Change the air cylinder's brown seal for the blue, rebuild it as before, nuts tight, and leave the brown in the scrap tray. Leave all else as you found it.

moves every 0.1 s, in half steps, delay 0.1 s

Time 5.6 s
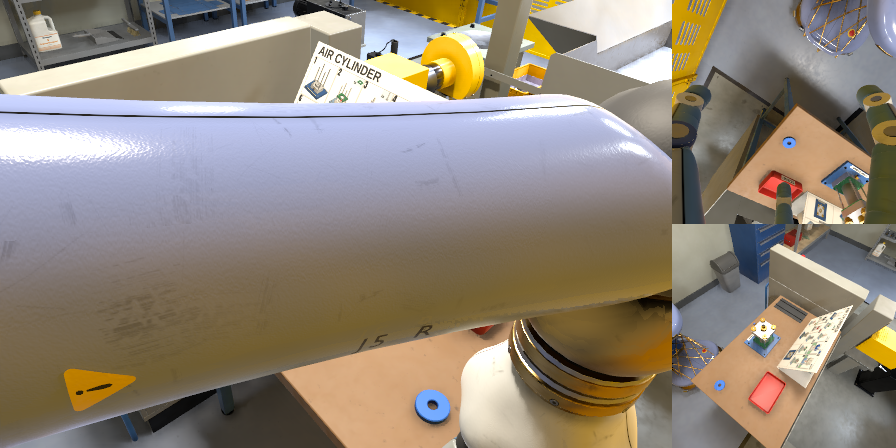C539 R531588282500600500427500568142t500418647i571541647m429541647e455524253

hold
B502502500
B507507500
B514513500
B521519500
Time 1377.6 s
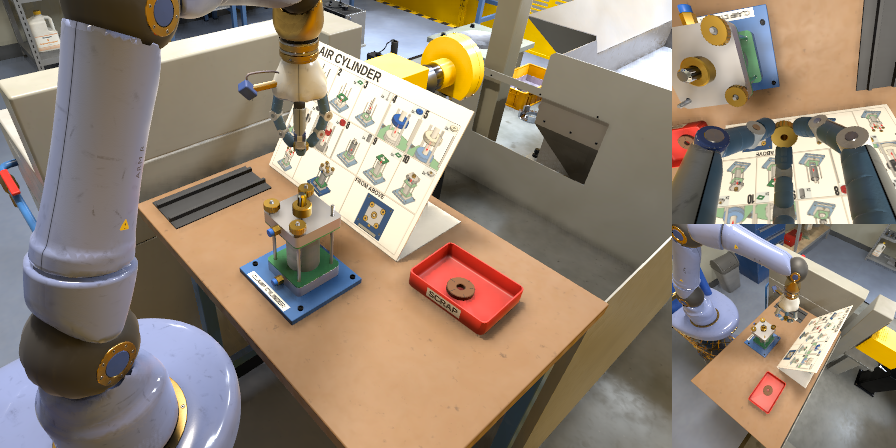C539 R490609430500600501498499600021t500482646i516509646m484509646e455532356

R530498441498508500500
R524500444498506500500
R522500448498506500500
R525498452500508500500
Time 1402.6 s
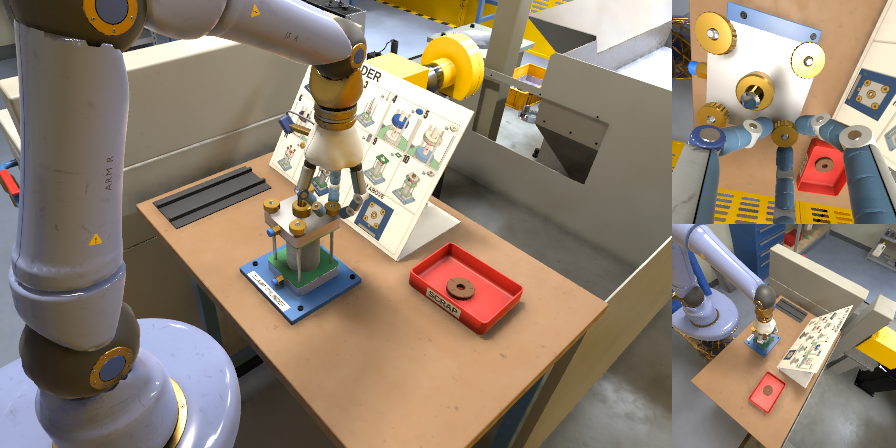C539 R503621404500600500590500543027t500478646i519510646m482511646e453528347

Rt500499500m498501500
Rt500499501i501502501m497501501
R500500500500478500500t500498501i502502501m497501501
R500500500500442500500t500498501
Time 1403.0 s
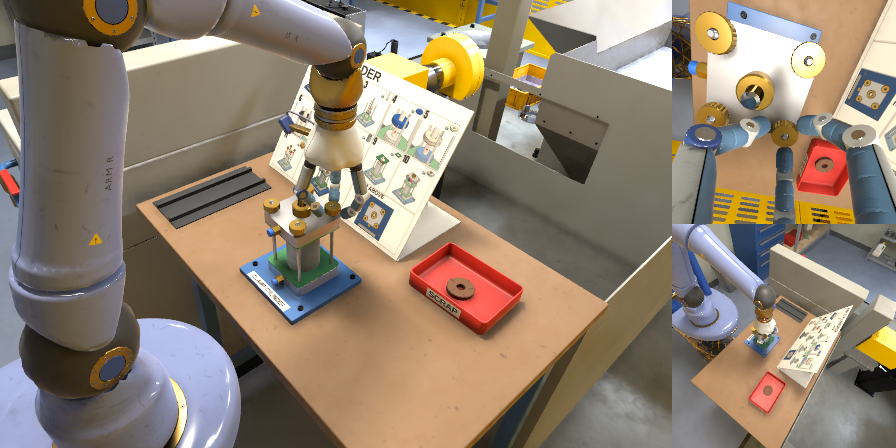C539 R503621404500600500587500549032t500476646i521512646m479512646e453528347

R500500502500418500500
R500500502500406500500i501501501
R500500502500406500500
R500498500500410500500t500499500
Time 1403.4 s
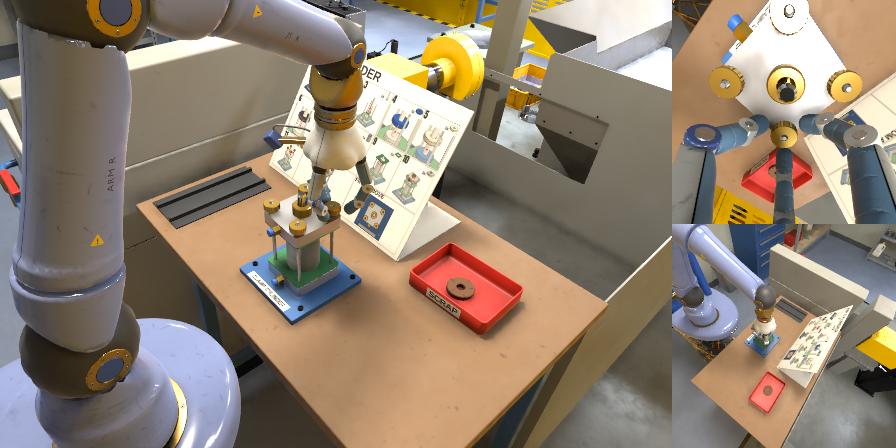C539 R503621404500600500538500593035t500475646i522513647m478513646e454529346

R500498500500432500500
R500500500500468500500
hold
R500500500500500500500
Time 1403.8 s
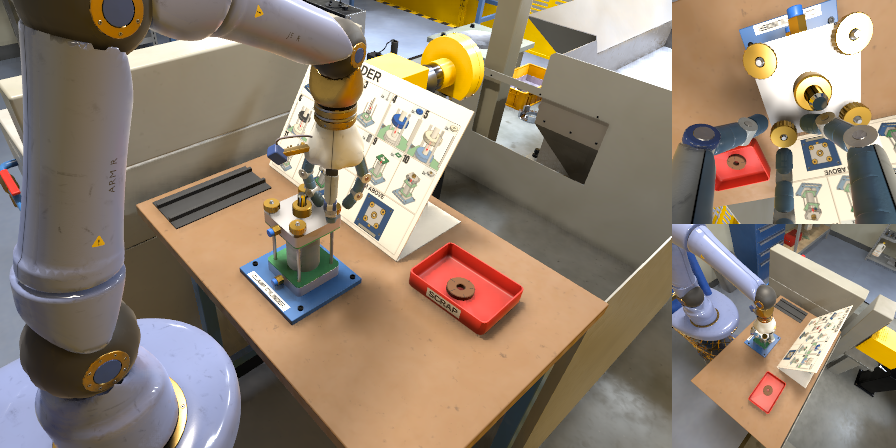C539 R503621404500600500508500600036t500474646i523513647m478513646e455529346

hold
Rt500504501i495497500m503498501
hold
Rt500505500i495497500m504497500
Rt500505498i494497497m506496497
Rt500515493i482490490m518490490
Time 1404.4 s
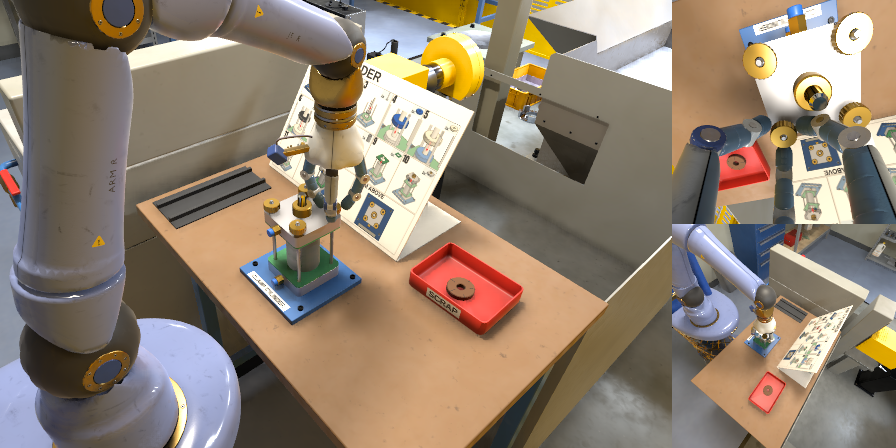C539 R503621404500600500508500600026t500479647i518510647m482511647e454529346

Rt500516492i480488488m520489488
R500498500500520500500m518490490
R500498500500558500500t500515493i480488488m519489489
R500498500500584500500i479489488m519489489
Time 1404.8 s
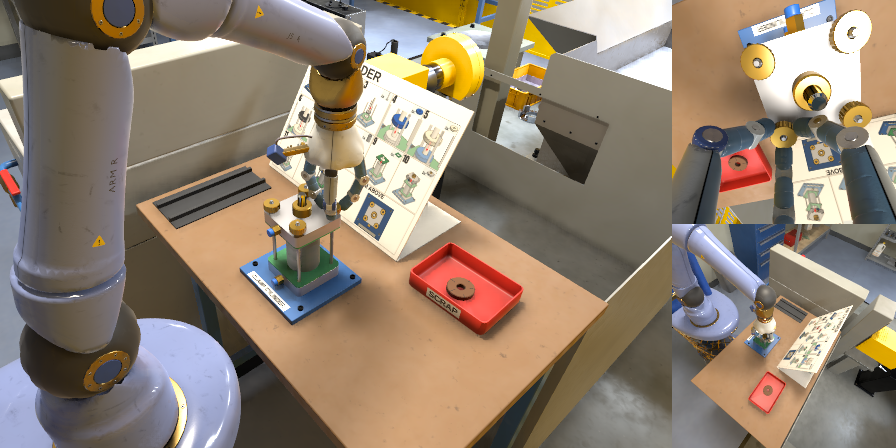C539 R503621404500600500520500598021t500481645i516509646m485509645e454529346

R500498500500594500500t500516492i477488487m520488488
R500498500500594500500t500519491i475487485m522487486
R500498500500590500500t500520489i473486482m525486483
R500498500500568500500t500521489
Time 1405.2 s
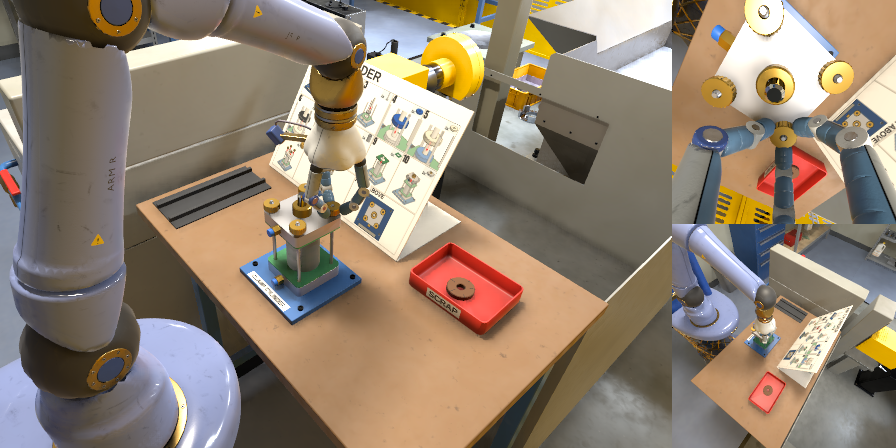C539 R503621404500600500578500562020t500482645i516509646m484508645e454529347

R500498500500532500500t500520490i474486483m524487484
Rt500517491i478488486m521489487
Rt500512495i483491491m516492492
hold
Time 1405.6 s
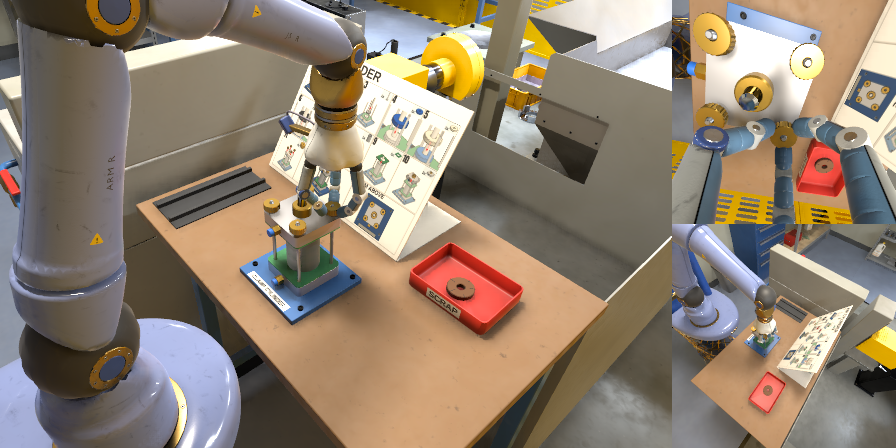C539 R503621404500600500590500543021t500481646i516509646m484509646e454529347

Rt500512495
R500498500t500509496i487494494m512494494
Rt500503498i496498498m504498498
Rt500499500i501500500m499500500
Rt500499500i501500500m499501500
Rt500499500i501501500m499501500
Rt500498500i502501500m499501500
Rt500496500i503502500m497502500
Rt500497500
Rt500498500i503501500
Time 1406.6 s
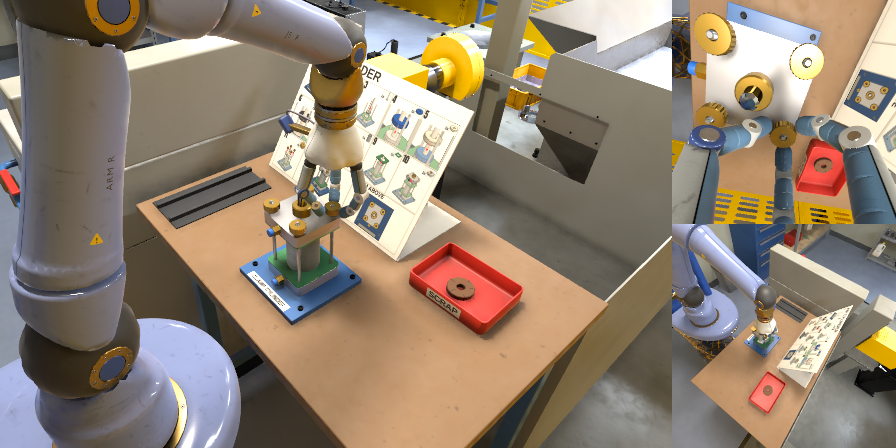C539 R503621404500600500590500543030t500477646i520511646m481511646e453529347

Rt500499500i502501500m498501500
R500500500500494500500t500499500m498501500
R500500500500462500500t500499500i501501500
R500500498500428500500
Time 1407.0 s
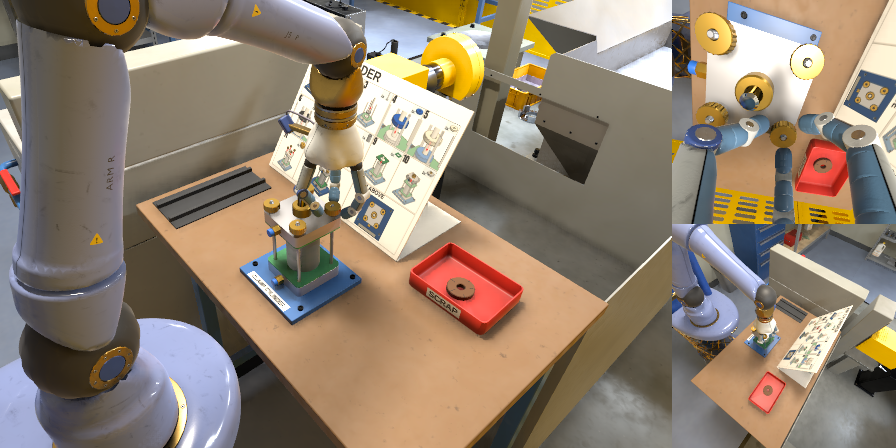C539 R503621404500600500587500549034t500475646i522512647m478512646e454529347

R500498498500410500500
R500498500500406500500
R500500500500408500500
R500500500500418500500
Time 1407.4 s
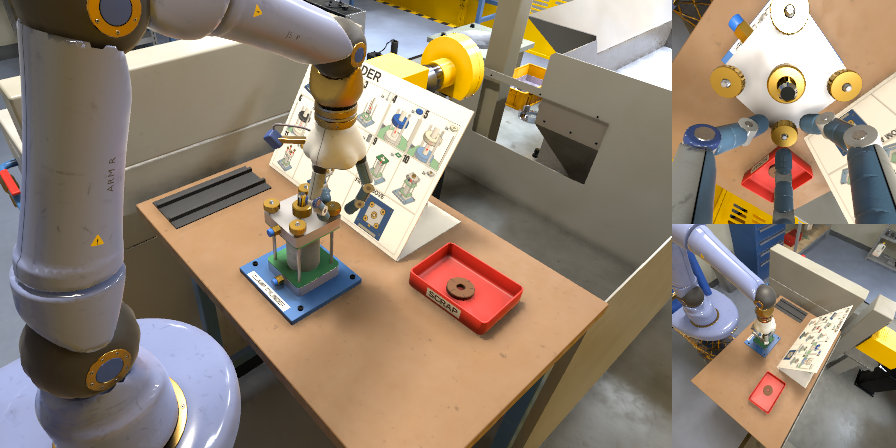C539 R503621404500600500538500593035t500475646i522513647m478512646e454528346

R500498500500450500500
R500498500500482500500
R500500500
hold
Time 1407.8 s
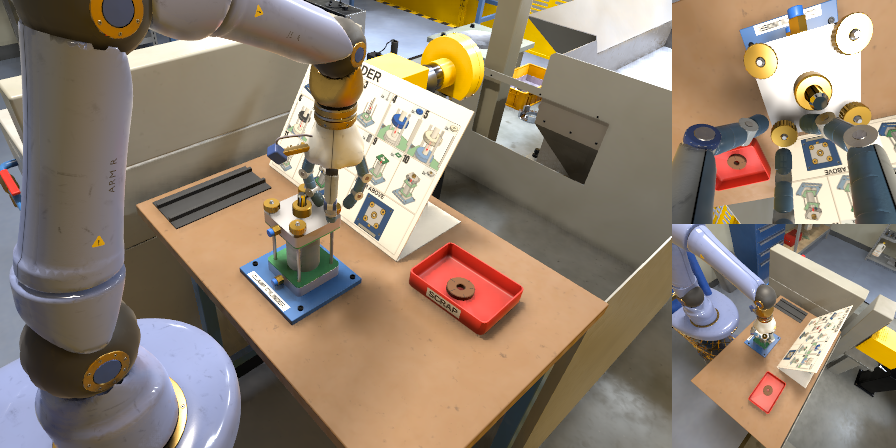C539 R503621404500600500507500600035t500475646i522513647m478512646e454528346

Rt500502500i498499500m502500500
Rt500504500i496498500m504498500
hold
Rt500504500i496498500m503498500
Rt500501500i499499500m501500500
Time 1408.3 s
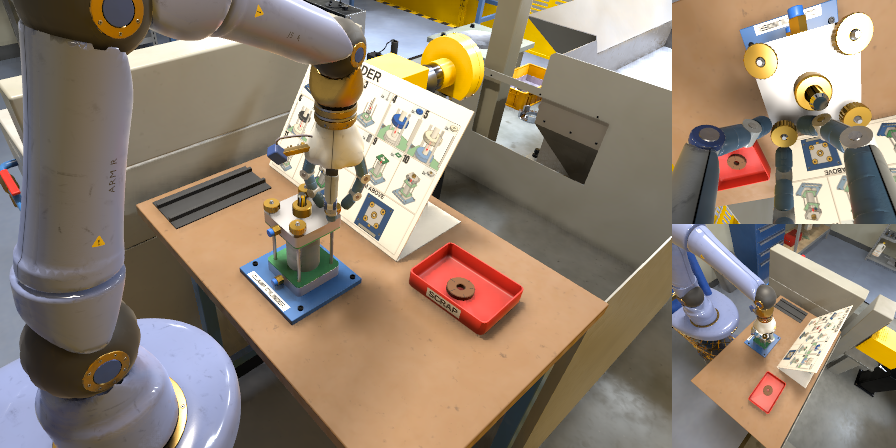C539 R503621404500600500508500600027t500479646i519511647m481511646e455528346

Rt500510496i487492494m512493494
Rt500521489i473484482m526485483
Rt500524487i471483479m528484481
R500498500500506500500t500519490i476486484m522487486
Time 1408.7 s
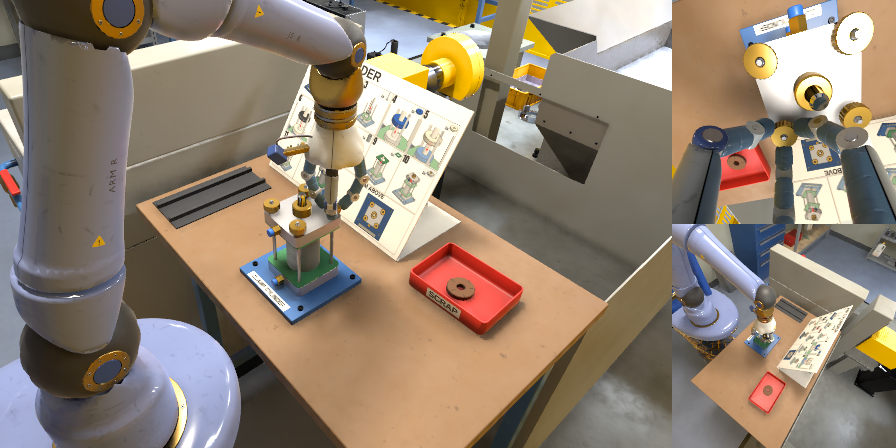C539 R503621404500600500508500600020t500482645i516509645m485509644e455529346

R500498498500538500500t500518491i477486485m520488488
R500498498500572500500t500517492i478486486m519489489
R498498500500590500500t500517491i477486485m520488488
R498500500500596500500t500519490i476485483m522487485
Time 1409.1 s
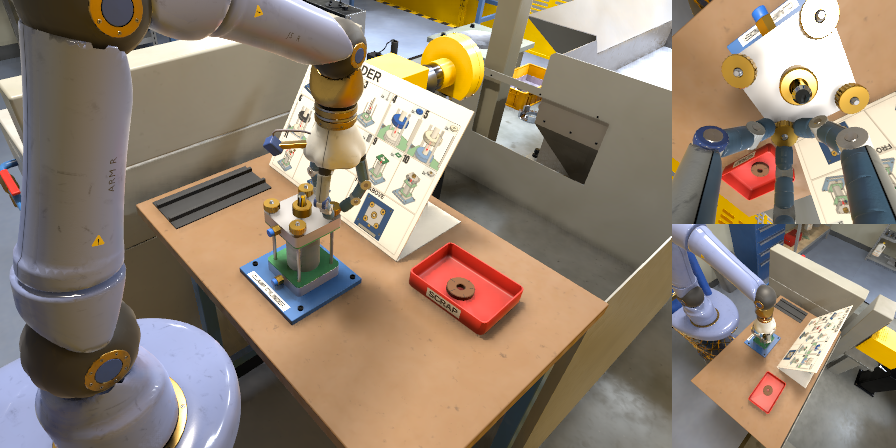C539 R503621404500600500552500586020t500482645i516510646m485509645e454529346

R498500500500592500500t500520489i474484482m524486484
R500500500500584500500t500521488i474483481m524486483
R500500500500552500500t500520489i475483482m524486484
hold
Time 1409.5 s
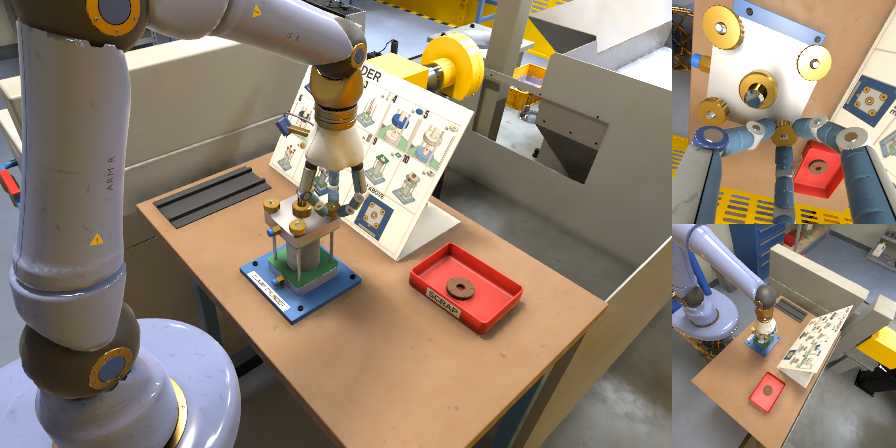C539 R503621404500600500590500544020t500482645i516510645m485509645e454529347

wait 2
Rt500510495i486491492m512493493
Rt500499500i499500500m501500500
Ri501500500m499500500
Rt500499500i501501500m499501500
Rt500499500i501501500m499501500
Rt500498500i502501500m498501500
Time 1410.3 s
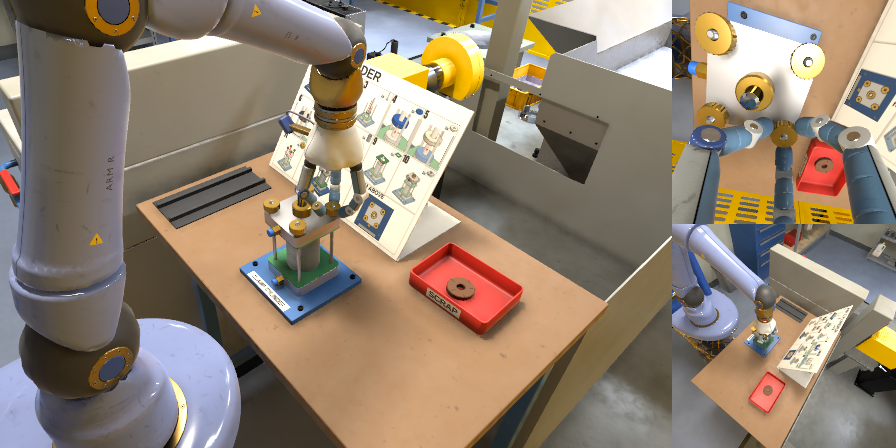C539 R502621404500600500590500543027t500478646i519511646m482510645e453529347

Rt500497500i503501500
Rt500498500i502501500
Rt500498500i502501500m498501500
Rt500498501i502501501m497502501
R500500500500480500500i502501500m497502501
R500498500500444500500
R500498498500416500500t500499500i501500500
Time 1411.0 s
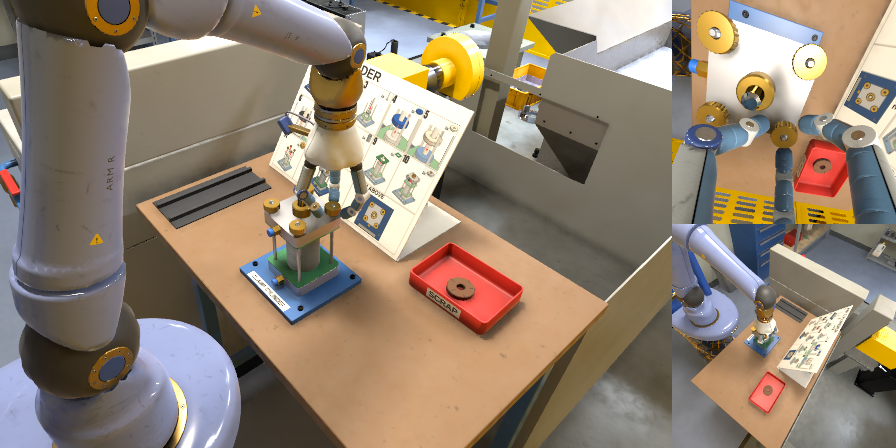C539 R502621404500600500584500554034t500475647i521513646m479512646e454529347

R500498498500406500500
R500500500500406500500m499500500
R500500502500410500500
R500500502500432500500
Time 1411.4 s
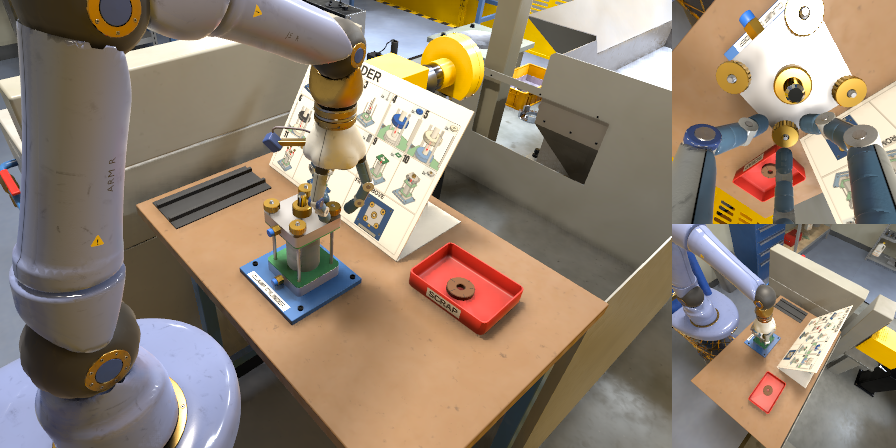C539 R503621404500600500530500595035t500474646i522513646m478513646e454528346

R500498500500468500500
hold
hold
R500500500
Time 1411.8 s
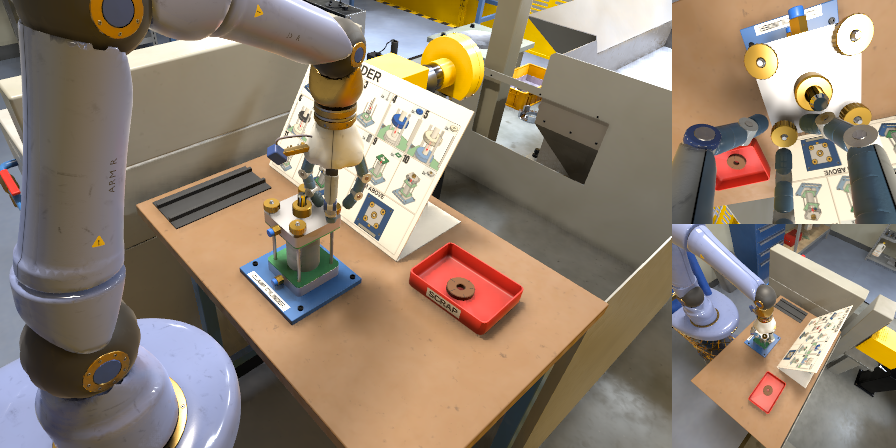C539 R503621404500600500508500600035t500474646i522513646m478513646e454528346

Rt500505500i496498500m504498500
hold
Rt500505500i496498500
Rt500501500i499499500
Rt500509496i488493494m511494495
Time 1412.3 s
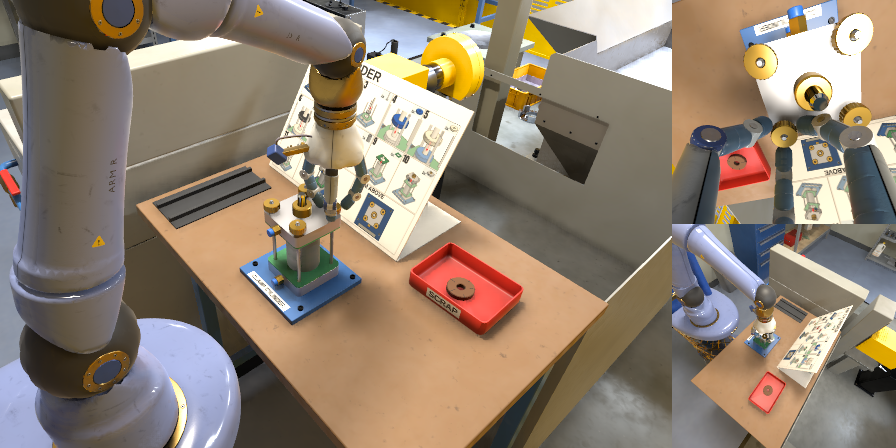C539 R503621404500600500508500600026t500479647i519511647m481511646e454528346

Rt500520490i476486485m524486486
Rt500526485i469482477m531482477
Ri471483478m529483478
R500500500500520500500t500523487i472484480m528483480
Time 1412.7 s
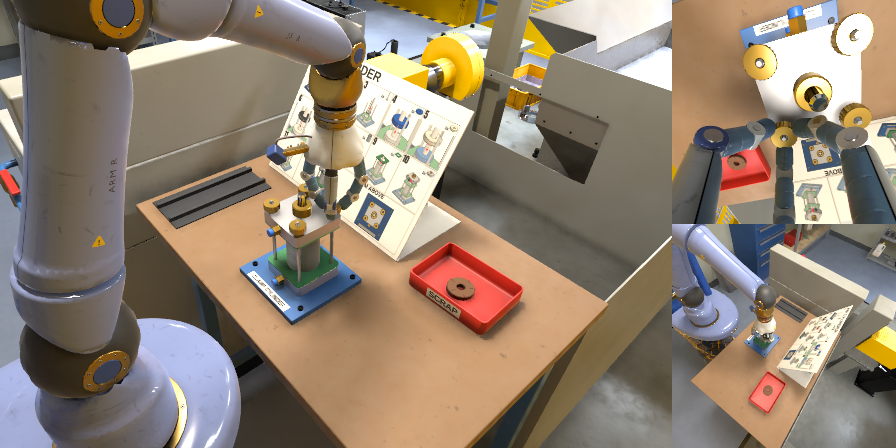C539 R502621404500600500508500600020t500482645i515509645m485510645e454528346

R500500500500558500500t500522488i474485482m526484481
R500500500500584500500t500521488i474486482m525483482
R502500500500592500500t500520489i474487483m524483483
R502500500500594500500i475487483
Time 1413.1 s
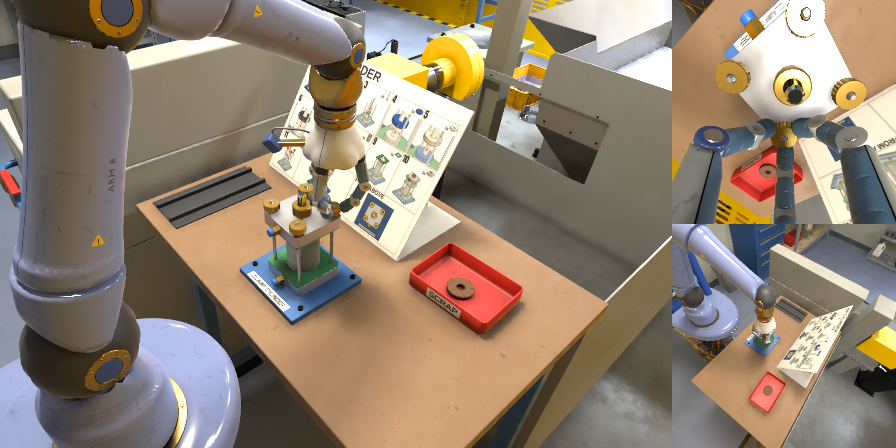C539 R502621404500600500559500580020t500482645i516508645m485510645e454529347

R500498500500590500500
R500498498502568500500
R500500498502532500500
R500498498500508500500
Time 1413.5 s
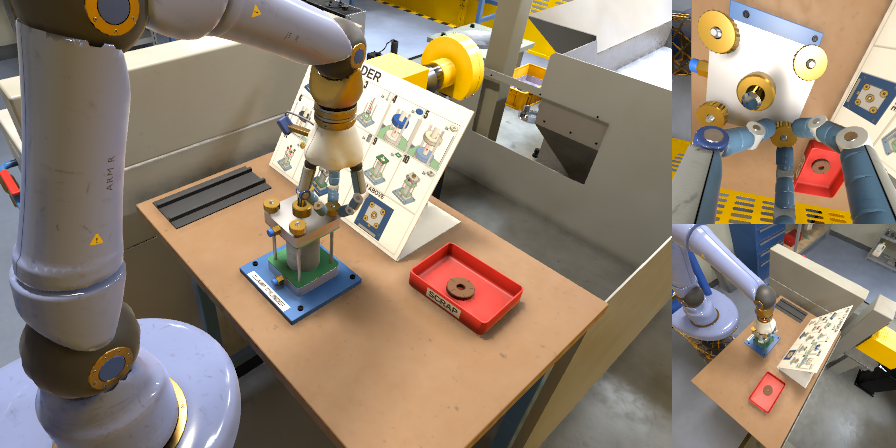C539 R502621404500600500590500543020t500482645i515508645m485510645e453528347

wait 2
Rt500510495i487493493m512491493
Rt500499500i499500500m501500500
Ri501500500m499500500
R500500500t500499500i501501500m499501500
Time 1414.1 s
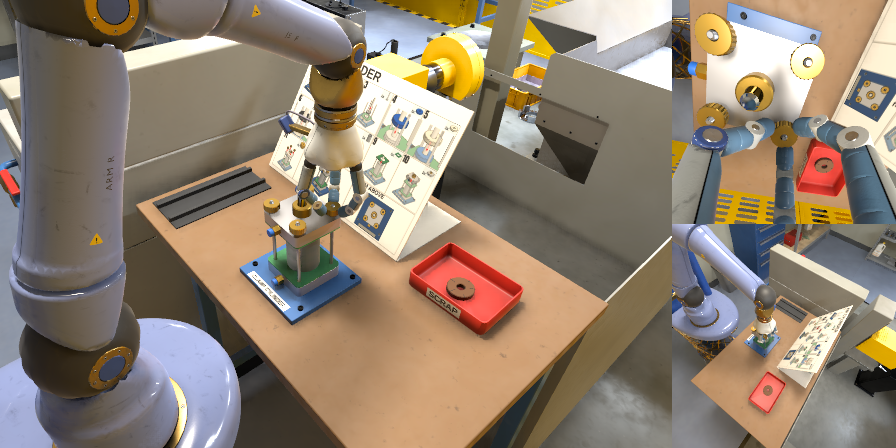C539 R502621404500600500590500543024t500480646i518509646m483511646e453528347

Rt500499500m499501500
Rt500498500i501501500m498501500
Rt500497500i502501500m498501500
hold
Rt500498500i502501500m498501500
Rt500498500i502502500m498501500
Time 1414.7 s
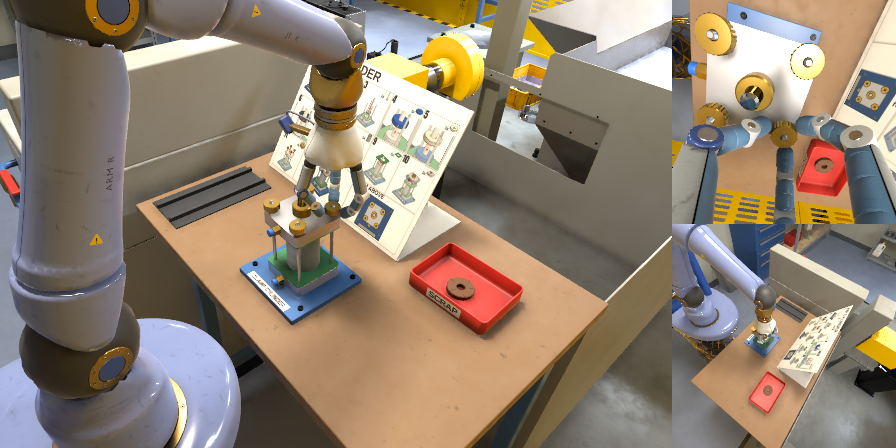C539 R502621404500600500590500543030t500477646i520511646m481512646e453529347

R500498500500480500500t500498501i502502501m497501501
R500498500500442500500
R500500500500416500500
R500500500500408500500t500499500i501500500
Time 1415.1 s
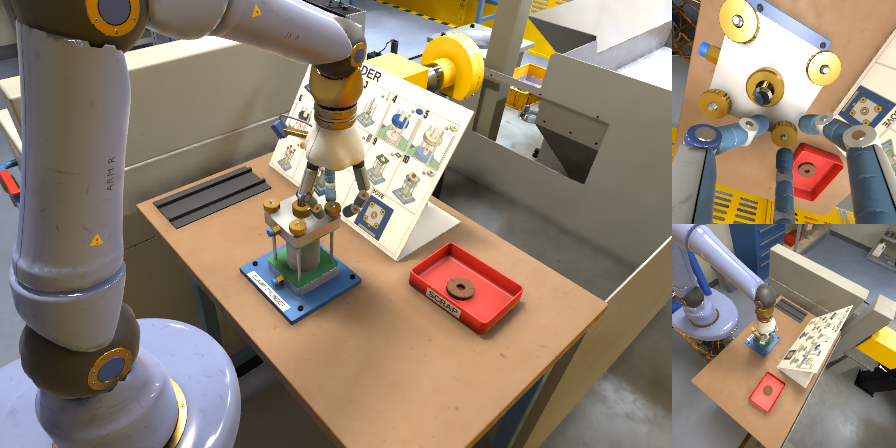C539 R502621404500600500568500573035t500475647i522513647m478513646e454528346

R500500500500408500500i501500500
R500500500500408500500
R500500500500430500500
R500500500500468500500
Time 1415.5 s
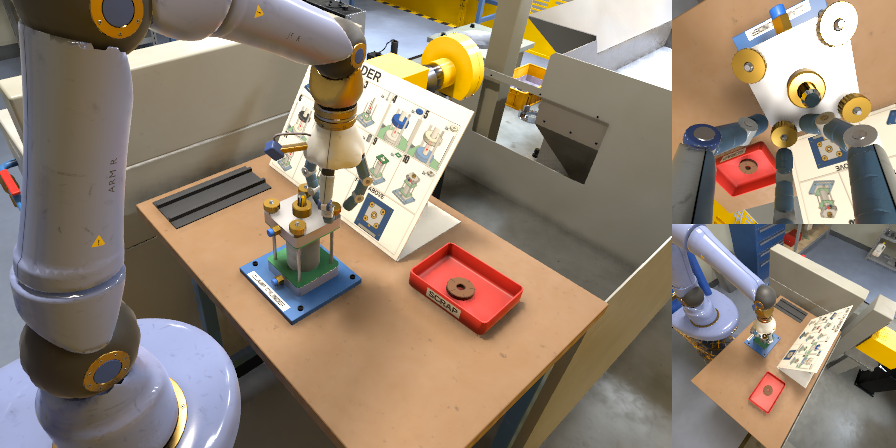C539 R502621404500600500511500599036t500474647i522513647m478513647e455529346

R500500500
hold
hold
Rt500505500i496498500m504497500
hold
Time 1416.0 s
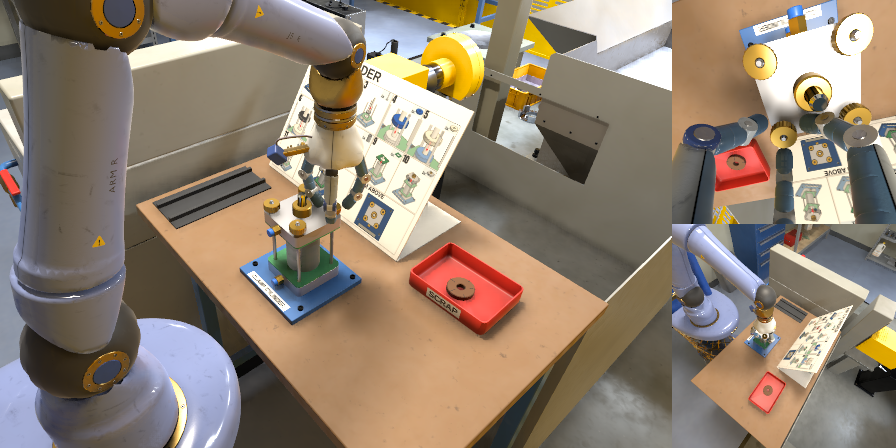C539 R502621404500600500508500600034t500475647i522512647m479513647e455529346

Rt500505500i496498500m504497500
Rt500504499i495497498m505497498
Rt500515493i481489490m519489490
Rt500503499i496498499m504498499
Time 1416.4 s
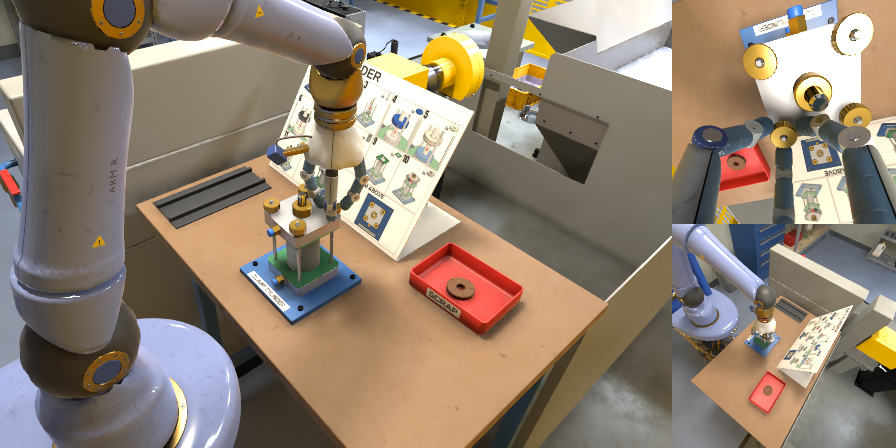C539 R503621404500600500508500600021t500481646i516509645m484509646e455529346

Rt500511495i486492493m514492493
Rt500519491i476487486m524487485
R500500500500520500500t500520489i475486483m526486482
R500498500500558500500t500518491i477488486m523487485
R500498500500584500500t500515493i479490488m520489488
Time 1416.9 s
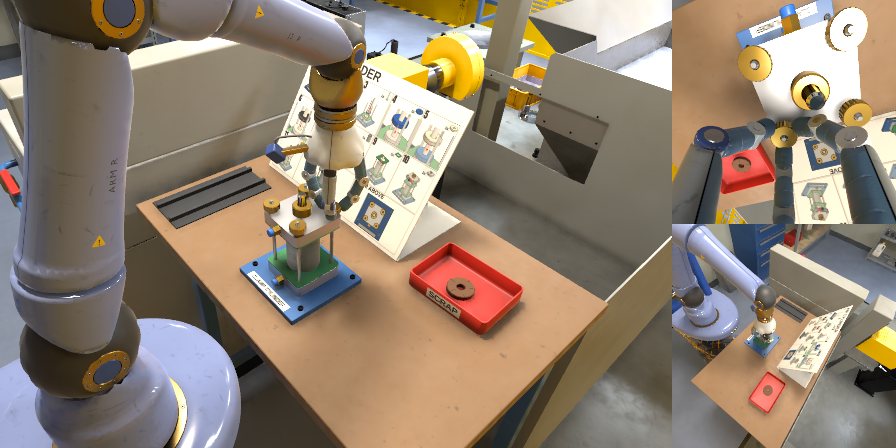C539 R503621404500600500528500596020t500482645i517508646m485509646e454529346

R500498500500594500500t500514493i480491489m518489489
R500498500500594500500t500513494i482492490m517490490
R500498500500590500500t500512494
R500498500500568500500i483493491m516491491
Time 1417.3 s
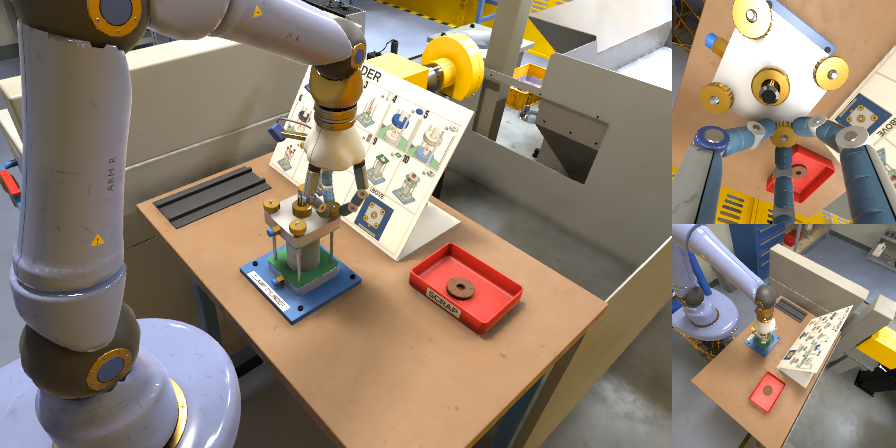C539 R502621404500600500583500555020t500482646i516508646m484509646e454529347

R500500500500532500500
Rt500511495
Ri484493492
hold
Rt500506497i492497496m508496496
